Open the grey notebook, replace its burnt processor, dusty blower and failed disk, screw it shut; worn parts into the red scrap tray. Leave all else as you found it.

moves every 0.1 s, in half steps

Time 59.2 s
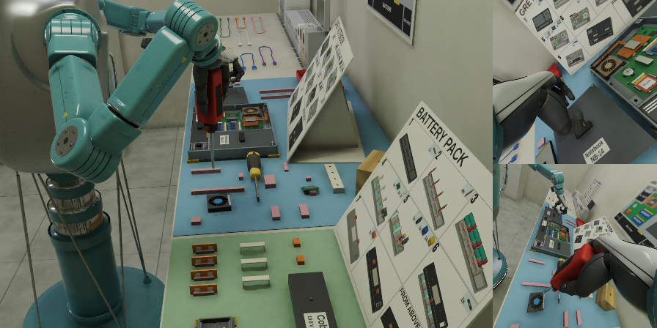C526 R480595510494599514541490591035t516513624i522563625m504564625e427599465 L483637658500600500400500501014t517474606i517432608m507456574e409598712

B500502436
B500502430
B500502427
B500502427
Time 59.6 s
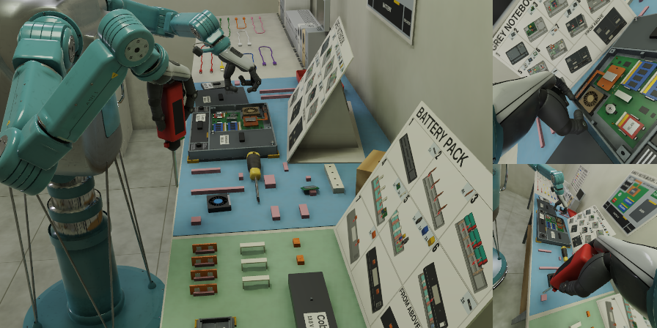C526 R462595491497599515559490580035t516513624i522563625m504564625e401599458 L496637635500600500402500522014t517474606i517432608m507456574e435598703

B500502429
B500501434
B500501442
B500501451
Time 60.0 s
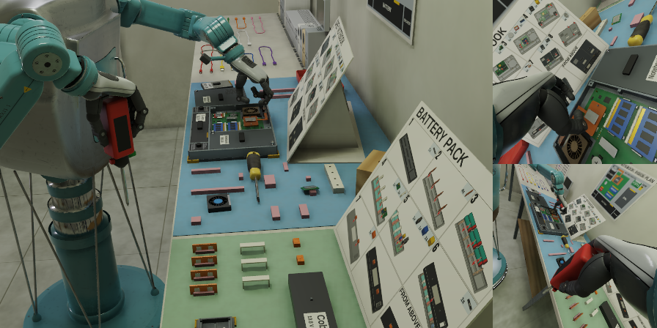C526 R443595477500599515573489568035t516513624i522563625m504564625e374599456 L503637612500600500408500540014t517474606i517432608m507456574e457598689

B499501462
B499501475
B500501489
hold
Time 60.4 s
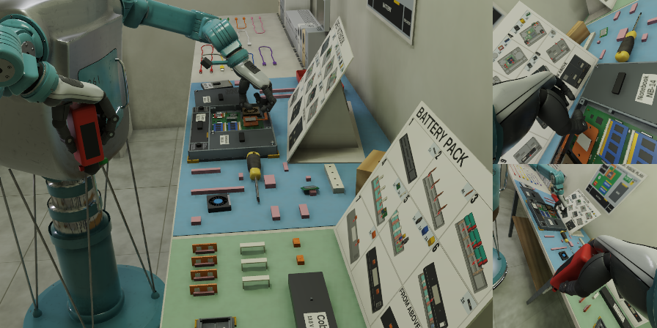C526 R431595471502599515579489560035t516513624i522563625m504564625e363599457 L504637599500600500413500549014t517474606i517432608m507456574e465598683

hold
hold
hold
hold
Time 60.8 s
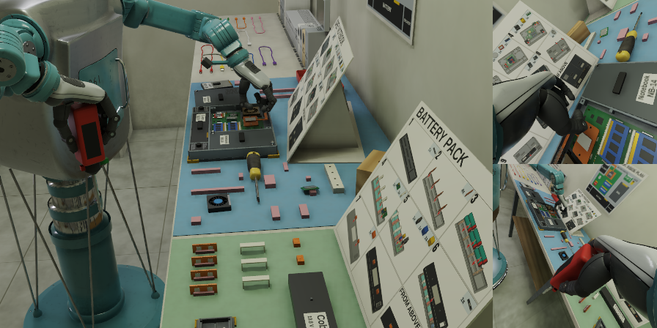C526 R431595471502599515579490560035t516513624i522563625m504564625e363599456 L505637600500600500413501549014t517474606i517432608m507456574e465598683

L497500510500522500500i500501500
L493498520500546500500
L493498530500560500500
L492500533500566500500
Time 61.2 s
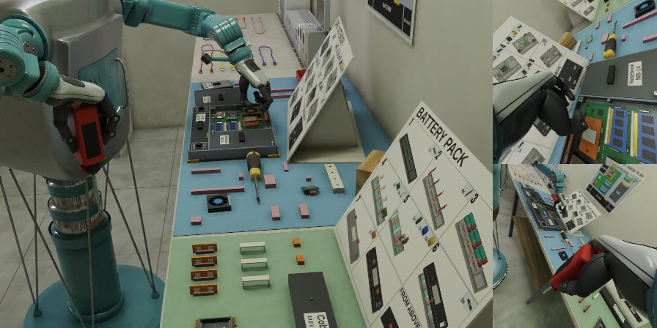C526 R431595471502599515579490560035t516513624i522563625m504564625e363599456 L504637602500600500425500566014t517474606i517433608m507456574e462594689

L492498533500568500500
L492496533500568500500
L493498530498568501500
L493506528498564501500
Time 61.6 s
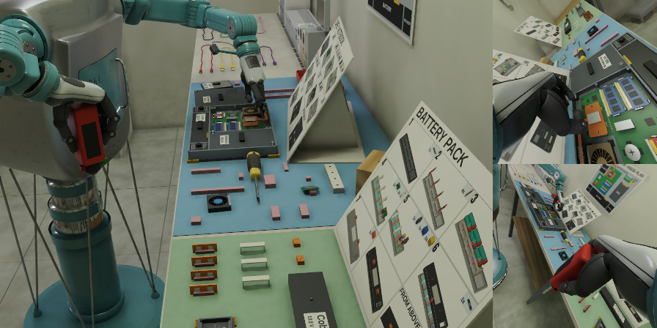C526 R431595471502599515579490560035t516513624i522563625m504564625e363599456 L502637610500600500471500596014t517474606i517433608m507456574e459589694

L494524519500548500500
L496540511500530500500
L496530505500514500500
L500512503
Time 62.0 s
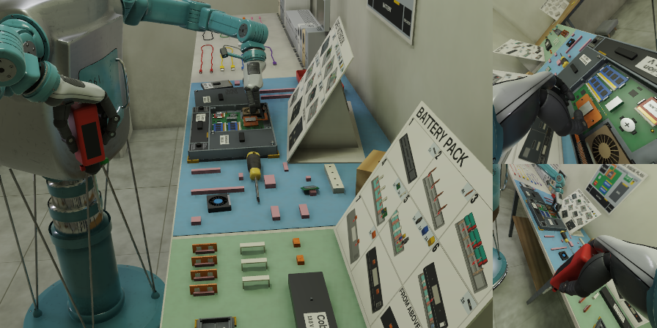C526 R432595471501599515579490560035t516513624i522563625m504564625e363599456 L501643613500600499495501600014t517474606i517433608m507456574e459591693

hold
hold
hold
L500516500
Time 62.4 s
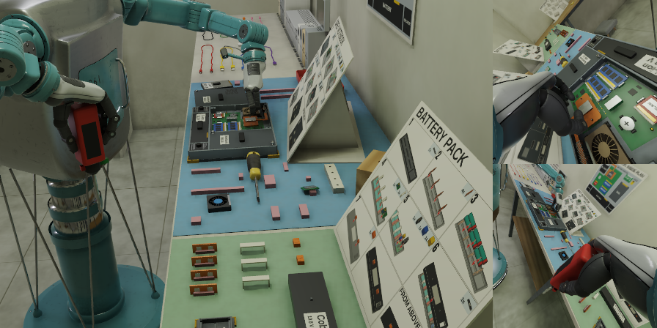C526 R431595471501599515579490560035t516513624i522563625m504564625e363599456 L501643613500600499495501600014t517474606i517433608m507456574e459591693

L501530502501500502500
L501530502
L501522502
L500518500
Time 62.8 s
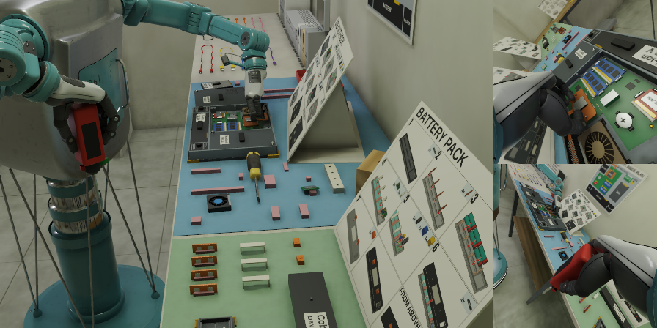C526 R431595471501599515579490560035t516513624i522563625m504564625e363599456 L501649613500600500495500600014t517474606i517433608m507456574e459593692

L500518500
hold
hold
Lt501497500i500502501
Lt501495500i501504501
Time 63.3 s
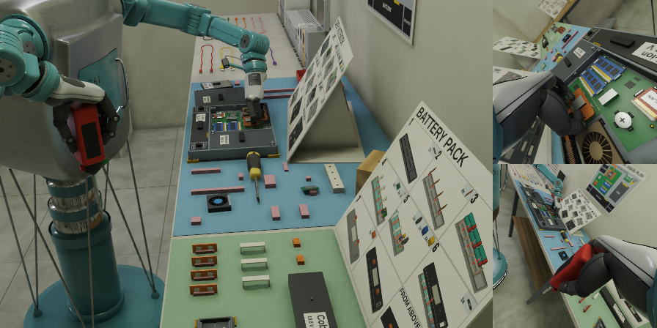C526 R431595471502599515579490560035t516513624i522563625m504564625e363599456 L501650613500600500495500600013t517474606i517434607m507456574e459594692

hold
Lt500498500i500505500
Lt500502500i500505500
Lt500500499i500502499
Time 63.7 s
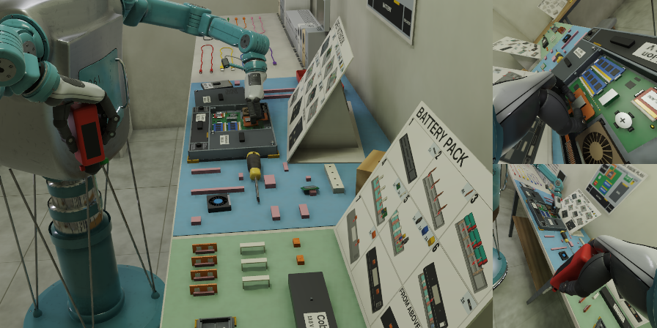C526 R431595471502599515579490560035t516513624i522563625m504564625e363599456 L501650613500600499495501600009t517471607i518437608m507456574e459594692

Rt503544486m501483492 Lt501495497i501505497m500500497
Lt501489496i502508496
Li502510496m500500497
Lt501489496i502511496m500500497
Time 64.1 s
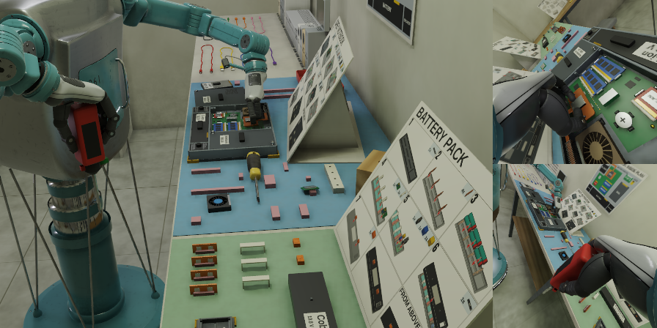C526 R431595471502599515579490560035t516513624i522563625m506564625e363599456 L502650613500600500495500600008t518470606i518437607m507456571e459594692

Rm499484492 Li502512495m500500497
L500500503m500500497
L500496503m500500497
L501488502
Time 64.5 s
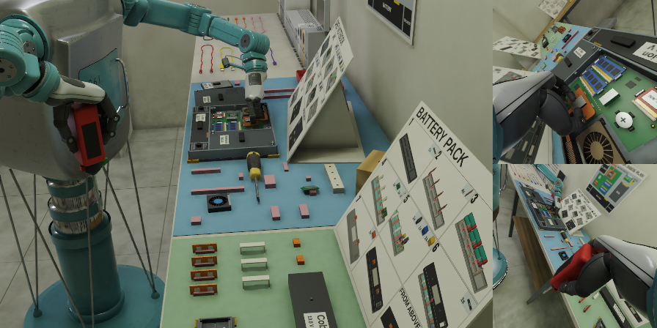C526 R431595471501599515579490560035t516513624i522563625m505564625e363599456 L502650613500600500495500600008t518470607i519437608m507456568e459594692

L501478502m500500497
L500462500
L498456501
L500470500t500489494m500499498
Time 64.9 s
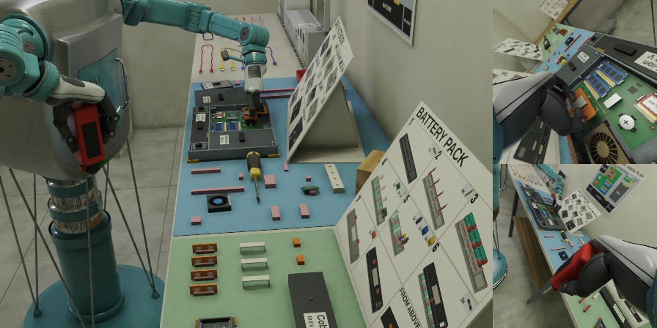C526 R431595471502599515579490560035t516513624i522563625m505564625e363599456 L502644613500600500495500600008t518470607i519438608m507456564e459592693

L500488500
hold
hold
hold
L502496539
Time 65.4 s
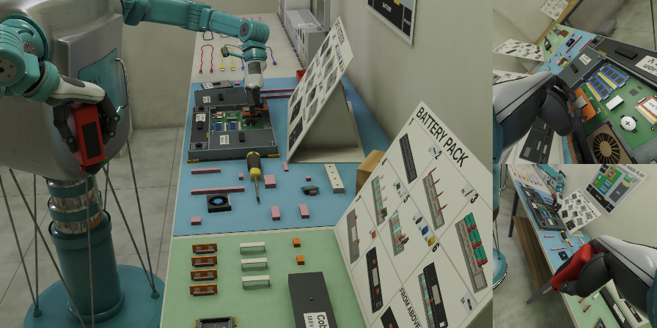C526 R431595471501599515579490560035t516513624i522563625m505564625e363599456 L502642613500600500495500600008t518470607i519438608m507455563e459591693

L505490576
L504488599e458462547
Rt505544486 L505488601
L505488604
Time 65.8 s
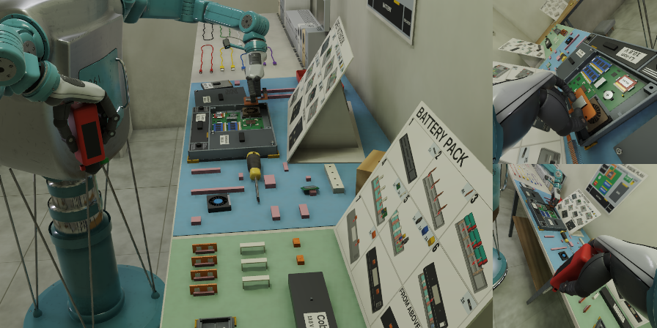C526 R431595471502599515579490560035t516513624i522563625m505564625e363599456 L503640629500600500495500600008t518470607i519438608m507455563e451585702

L505488604
L506492605
L508496604
L505504604
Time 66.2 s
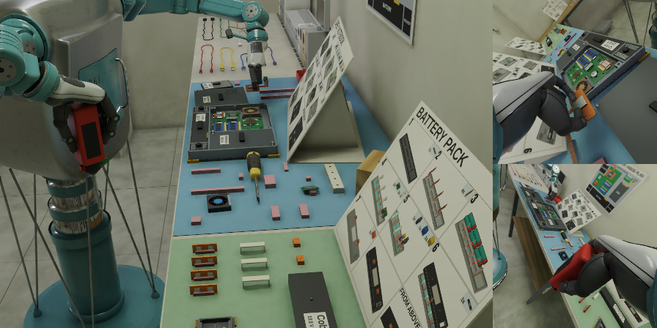C526 R431595471502599515579490560035t516513624i522563625m505564625e363599456 L504638653500600499495501600008t518470607i519438608m507455563e443579707

L505510604
L506514605
L506518605
L504520602
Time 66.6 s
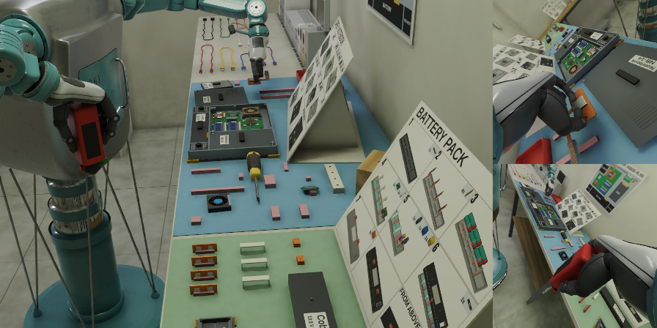C526 R431595471502599515579490560035t516513624i522563625m505564625e363599456 L506640673500600499495501600008t518470607i519438608m507455563e440577709

L503524598
L503530595
L503536588
L502538556
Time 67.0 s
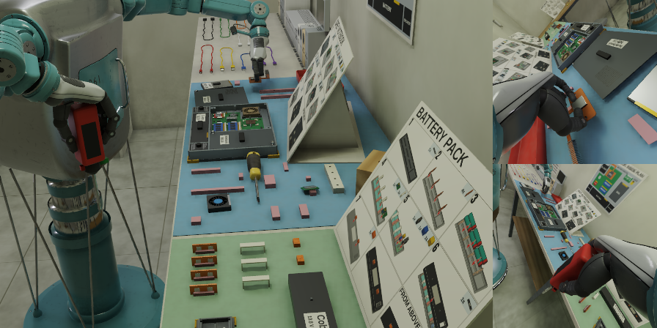C526 R431595471502599515579490560035t516513624i522563625m505564625e363599456 L506647695500600499495501600008t518470607i519438608m507455563e443581707

L502538523
L501532504
L503524500t501491496i501509495e505502494
L502514499t500497499i500503499
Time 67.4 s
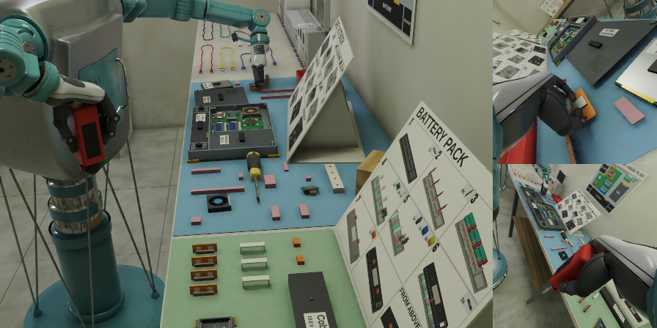C526 R431595471501599515579490560035t516513624i522563625m505564625e363599456 L507654698500600500495500600008t518470607i519438609m507455563e446584705

Lt500501500i500499500
Lt500502500
Lt500503500i500498500
Lt500503501i500497500
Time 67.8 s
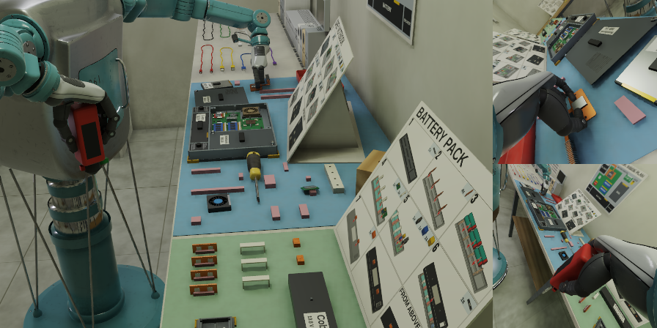C526 R431595471501599515579490560035t517513624i522563625m505564625e363599456 L507654698500600500495500600011t518472607i519436609m507455563e446584705

Lt500504500i500495499
Lt499502500i499496500m500501503
Li499498500m500501506
Lm500500506
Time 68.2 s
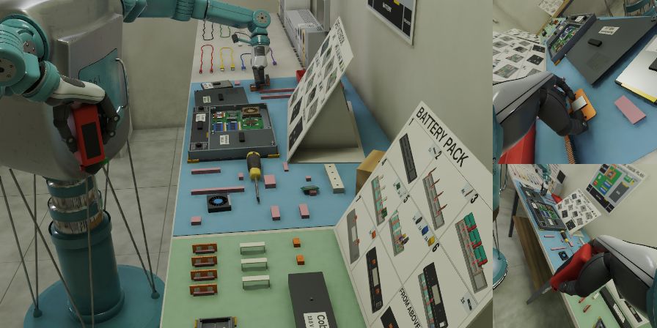C526 R431595471502599515579490560035t517513624i522563625m505564625e363599456 L507654698500600500495500600015t517475607i518432608m507456566e446584705

Li499500499m500500506
Lm500500505
Lm500500504
hold
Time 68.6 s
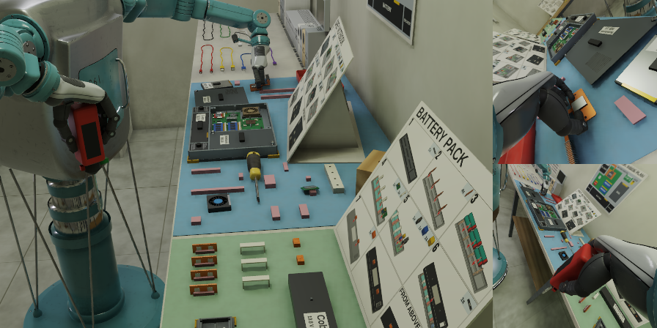C526 R431595471502599515579490560035t517513624i522563625m505564625e363599456 L507654698500600500495500600015t517475607i517432607m507456572e446584705

hold
L500476503
L500452497500502500500t500499499
L498446467500518500500
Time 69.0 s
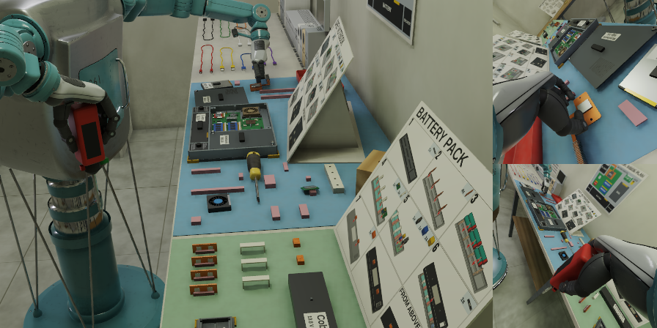C526 R431595471501599515579490560035t517513624i522563625m505564625e363599456 L507649698500600500496500600015t517475607i517432607m507456574e445582706

L494456429500538500500
L492468396500556500500
L488478377500568500500
L485484364500572500500
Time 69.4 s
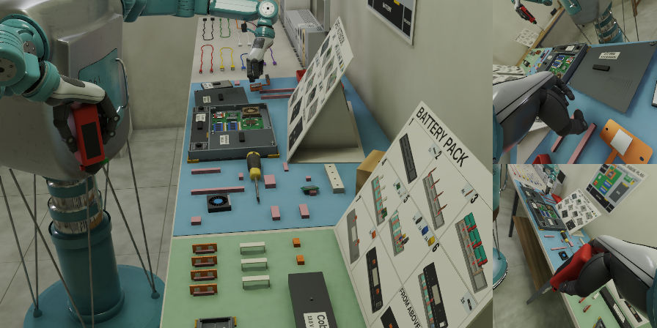C526 R431595471501599515579490560035t517513624i522563625m505564625e363599456 L505642675500600501539499592015t517474606i517432607m507456574e448582704

L485486359498574501500
L487486362498574501500e565524444
L491488367498572501500e573522430
L491486367500572500500e573522418
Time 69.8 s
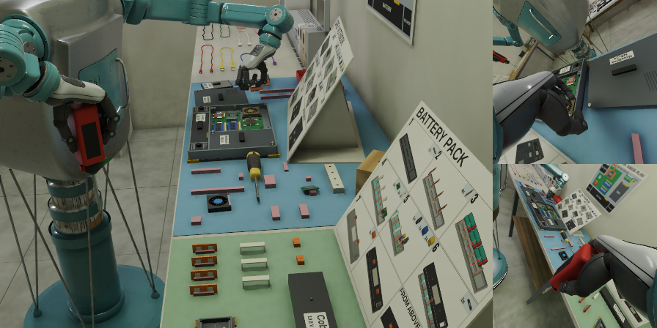C526 R431595471501599515579490560035t517513624i522563625m505564625e363599456 L502639646500600500580500559015t517474606i517432607m507456574e461587693

L488486364500572500500e574518405
L490486363498572501500e574496395
L490494370500568503500e570474390
L493518403500550500500e549478411
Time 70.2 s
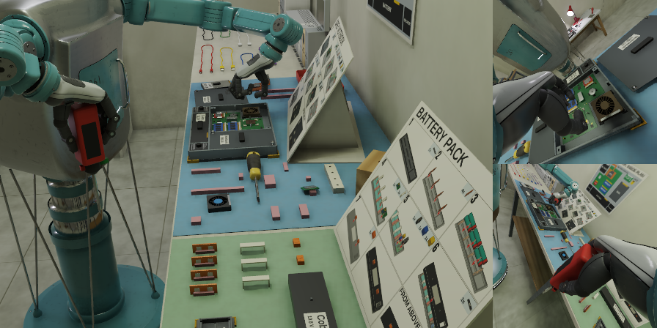C526 R431595471501599515579490560035t517513624i522563625m505564625e363599456 L499637618500600500599500513015t517474606i517432607m507456574e476587671

L494540442500528500500e523500440
L496532478500512500500
L498514494
hold
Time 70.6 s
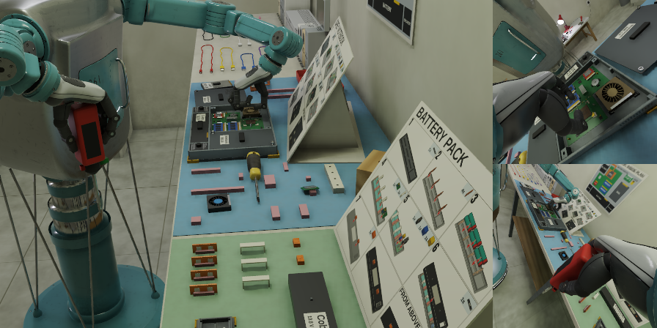C526 R431595471501599515579490560035t517513624i522563625m505564625e363599456 L499643614500600501600500504015t517474606i517432607m507456574e479587663

L500500500
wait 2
L503514498518500504500e512490469
L504528495534500509500e522484433
L505530494536500508500e519486426
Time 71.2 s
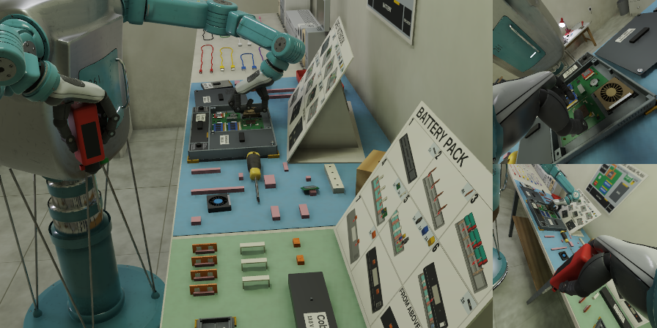C526 R431595471501599515579490560035t517513624i522563625m505564625e363599456 L499645614498600509600502504015t517474606i517432607m507456574e481585656

L505524496529500506500e512492439
L500520500517500502500e507496462
L500518500e504500482
L500516500e503502490
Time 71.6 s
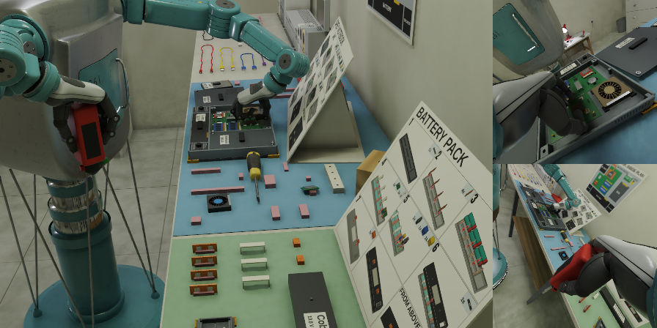C526 R432595471501599515579490560035t517513624i522563625m505564625e363599456 L500650614494596526600505505015t517474606i517432607m507456574e483584647

L501516502500500500500
Rt503544486 L500512500
hold
Lt500501501
hold
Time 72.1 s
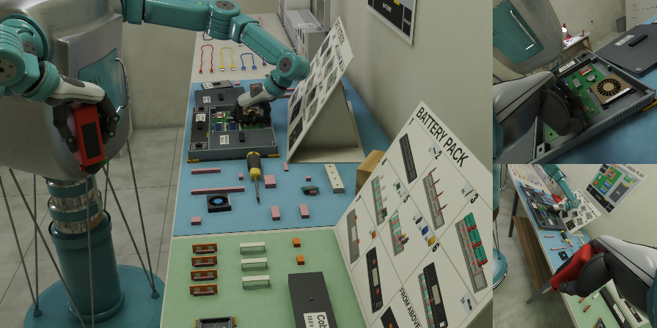C526 R431595471502599515579490560035t516513624i522563625m505564625e363599456 L500652614494596526600505505014t518473605i517432607m507456574e483585647

Lt500501502i500500501
Lt499501502
Lt499502502
Lt500496501i501505500
hold
Li500503500
Lt499501500i500501499
Lt499500499i500504498
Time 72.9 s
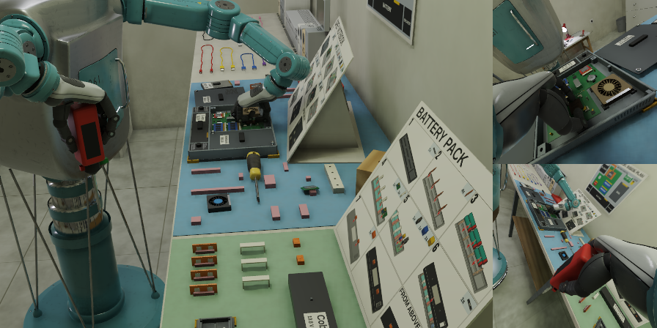C526 R431595471502599515579490560035t516513624i522563625m505564625e363599456 L500651613494596526600505505011t518471606i518434609m507456574e483585647

Lt500497499i501506497m500500497
hold
Lm500500497
Lm500500497
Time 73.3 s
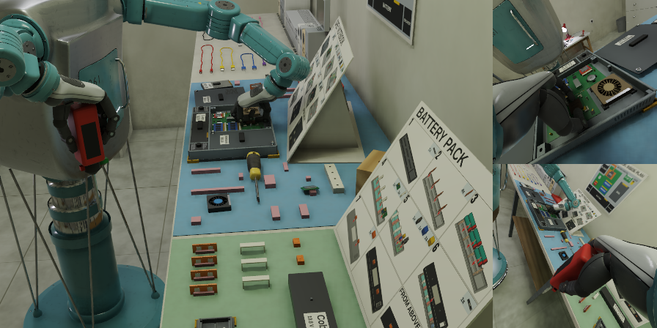C526 R431595471502599515579490560035t516513624i522563625m505564625e363599456 L500652613494596526600505505012t518472606i518434608m507456570e483585647

Lm500500497
hold
Lm500500497
L501502502
L501498502m500500497
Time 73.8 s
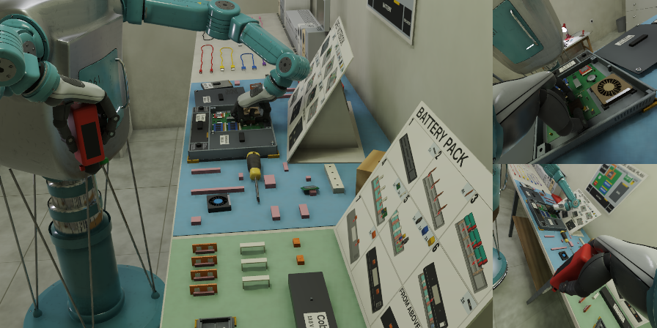C526 R431595471502599515579490560035t516513624i522563625m505564625e363599456 L500652613494596526600505505012t518472606i518434608m507456566e483585647

L500492500
L500484500i500505498m500499497
L500470500t499498499i500503499m500499499
L500458500t499499499i500502499m500500502
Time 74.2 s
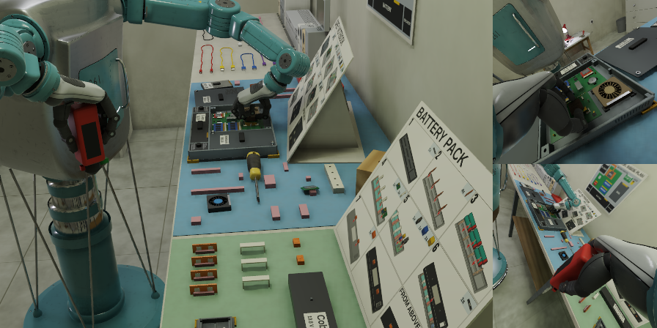C526 R431595471501599515579490560035t516513624i522563625m505564625e363599456 L500648613494596526600505505012t518472607i517434608m507455563e483583648

L498462501m500501503e503472508
L498480501m500501503
Lt500499499
hold
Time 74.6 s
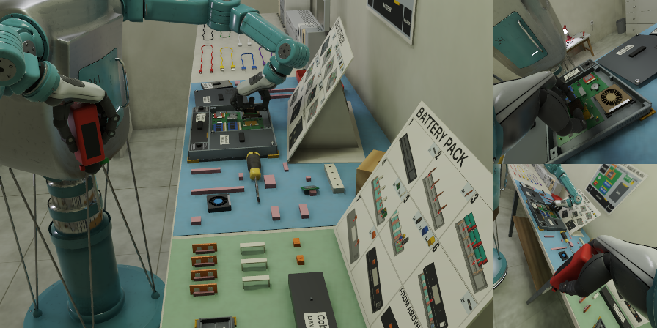C526 R431595471502599515579490560035t516513624i522563625m505564625e363599457 L500643614494596526600505505012t517472606i517434608m507456567e484580649

hold
hold
L510500520500480500500
L518500541500458500500
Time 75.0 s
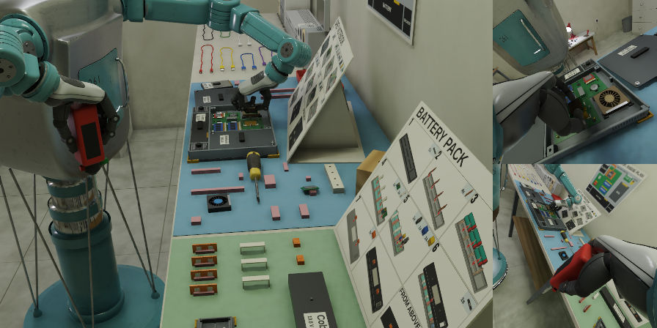C526 R431595471502599515579490560035t516513624i522563625m505564625e363599457 L501643616491596525599505515012t518472606i517434608m507456567e483580650

L522500553500446500500
L524502555500446500500
L524502555500446500500
L521502554500446500500
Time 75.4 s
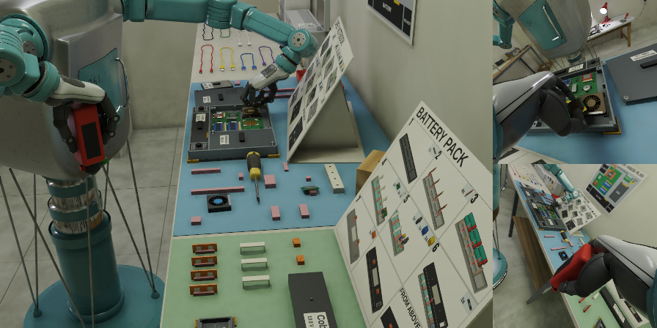C526 R431595471502599515579490560035t516513624i522563625m505564625e363599457 L505644627482596520585505552012t518472606i517434608m507456567e481581662

L522500556500446500500e484496552
L522500556500446500500e483494550
L521500554500446500500e478496551
L520500553500446500500
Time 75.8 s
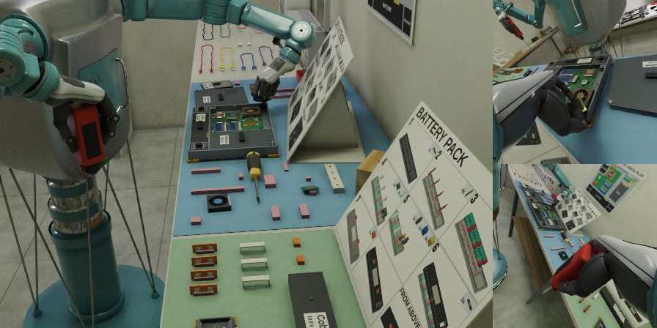C526 R431595471502599515579490560035t516513624i522563625m505564625e363599456 L510644638475596512558505581012t518472606i517434608m507456567e477580673

L520500553500446500500
L518500554500448500500
L519500556500448500500
L522500556500446500500
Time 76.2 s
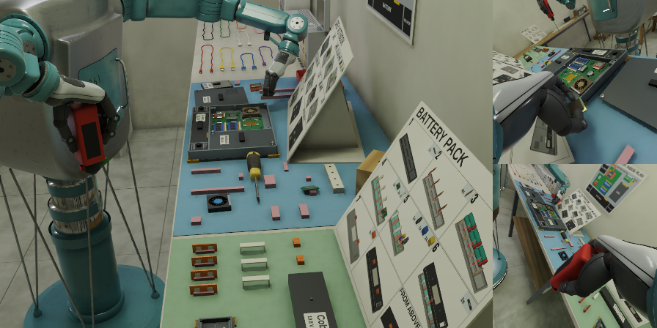C526 R431595471502599515579490560035t516513624i522563625m505564625e363599456 L513643648473596503528505596012t518472606i517434608m507456567e471581683

L525500554500446500500
L528500551500446500500
L534500549500446497500e477492530
L539502548502446499500
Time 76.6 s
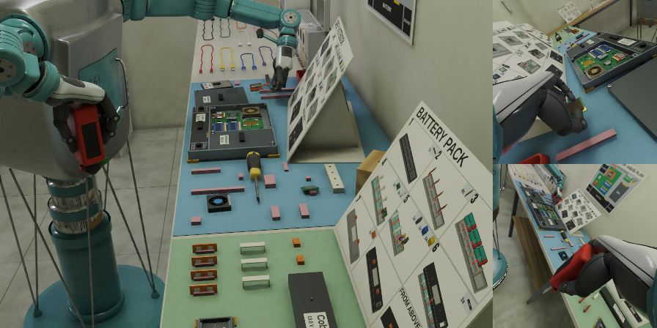C526 R431595471502599515579490560035t516513624i522563625m505564625e363599456 L519644658474596492488505599012t518472606i517434608m507456567e465580690

L542500546500446500500
L545500546500446500500
L546500548500446497500
L546502548500446497500
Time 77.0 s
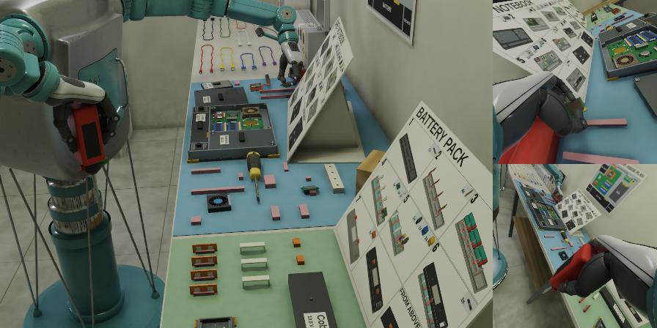C526 R431595471502599515579490560035t516513624i522563625m505564625e363599456 L530644669480596482447505584012t518472606i517434608m507456567e463580693

L548502547500446500500t500498499i500503500m500500501
L549502546500446500500
L548502547502446499500t500497498m500500499
L546500548502446499500i501504498m500499498
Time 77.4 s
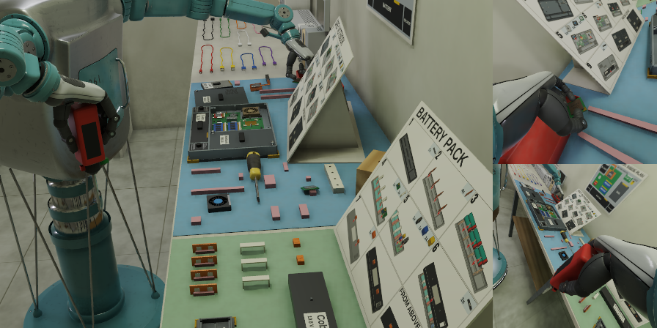C526 R431595471502599515579490560035t516513624i522563625m505564625e363599456 L541644679488596475418504557011t518472606i517434609m507456567e462581694

L543500548502446499500t500496498i501505498m500500497e496490508
L543500548502446499500m500500497
L546498545500446497500m500499498
L548500544499448498500m500499498
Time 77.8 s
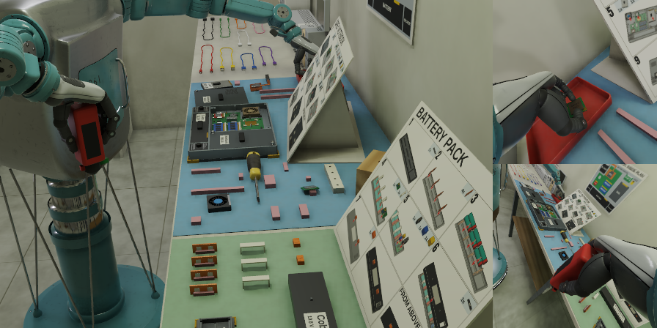C526 R431595471502599515579490560035t516513624i522563625m505564625e363599456 L551644688499596473402505521012t518472606i517434609m507455564e461580694

L547516542500450500500
L540532537502454499500
L524542522502472499500
L510544507
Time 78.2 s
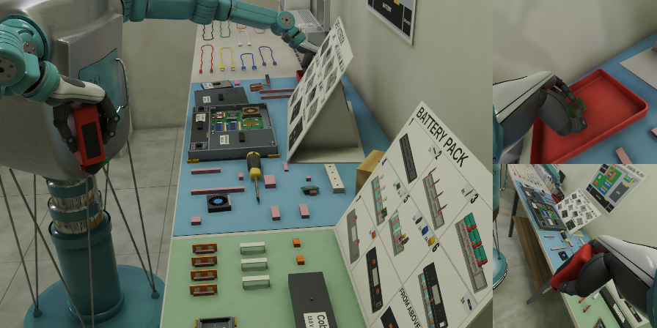C526 R431595471502599515579490560035t516513624i522563625m505564625e363599456 L558650695506596473400505495012t518472606i517434609m507455563e465583689

L503538500t500497499
L500528497501500502500t500498499i500503498
L499514498t500499500i500501500
Lt500501500i500499500
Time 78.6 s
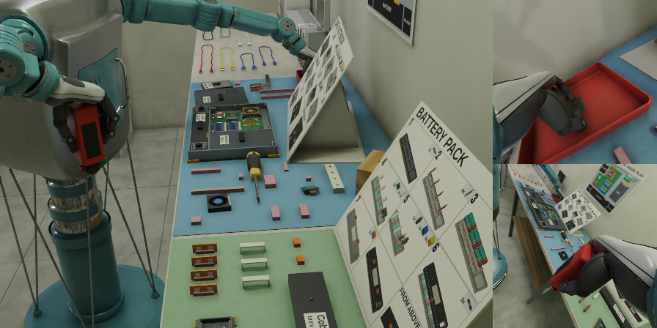C526 R431595471502599515579490560035t516513624i522563625m505564625e363599456 L558654694506596473400505495012t518472606i517434608m507455563e468587685

Lt500502500i500499500
Lt500503500i500497500
Lt500503500
Li499497501
Lt499502501i499497501
hold
Li500497501
